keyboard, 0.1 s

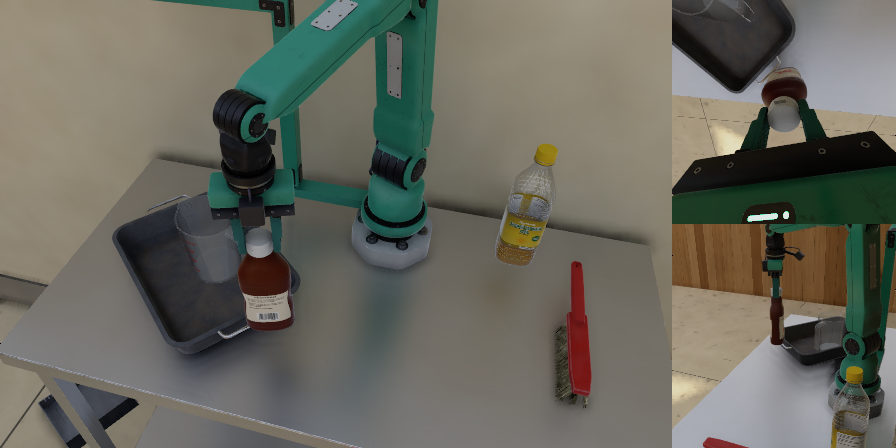R -111 586 560, 0 100 0, 100 0 8, 40. Camera 872, 0 70 72, 100 0 0

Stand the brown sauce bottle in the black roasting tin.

> a20 f1 w12 x15
